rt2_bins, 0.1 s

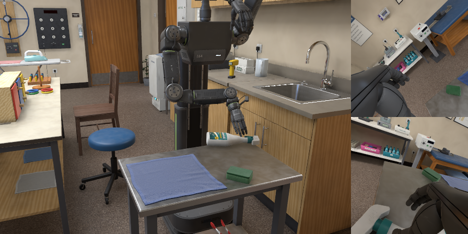R 432 54 883, 19 30 -93, 89 -46 3, 45, tips 16 10 104, 18 68 105, 3 68 105, -11 96 100, -25 91 84. L 509 -71 1381, 0 0 -100, -100 0 0, 81, tips 13 10 103, 18 -89 104, 3 -90 105, -11 -90 102, -24 -88 86. Camera 1620 -768 1420, -89 33 -32, 35 94 0

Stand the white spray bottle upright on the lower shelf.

0 128 130 126 123 130 129 112 128 128 128 128 128 128 128 128 128 128 128 128 128 128 128 128 128 128 128 128 128 0 128 128 128 128 128 128 128 128 128 128 128 128 128 128 128
